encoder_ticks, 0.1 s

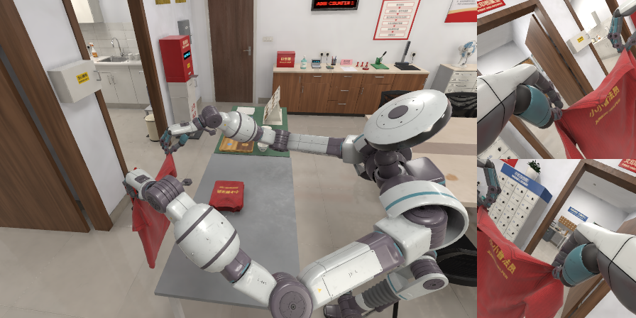R joints 102 29 -46 77 -126 54 -169, 1006 -108 485, 47 23 -85, 77 37 53, 0, tips 19 55 151, 26 69 154, 5 66 153. L joints 99 31 -36 73 64 -57 -6, 1006 195 489, 46 -26 -85, -74 42 -53, 0, tips 22 -54 151, 31 -70 153, 6 -67 152. Torso joints 451. Base. Camera 544 809 1075, 13 -82 -55, -99 -14 -2
3206,2375,1529,2923,614,2664,127,0,19,55,151,26,69,154,5,66,153,3173,2405,1636,2879,2777,1402,1983,0,22,-54,151,31,-70,153,6,-67,152,451,0,0,2048

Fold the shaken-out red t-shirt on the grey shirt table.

3162,2398,1529,2973,609,2667,136,0,25,81,139,29,46,145,6,60,149,3130,2427,1636,2921,2795,1400,1973,0,26,-80,138,29,-52,145,6,-61,149,452,0,0,2048
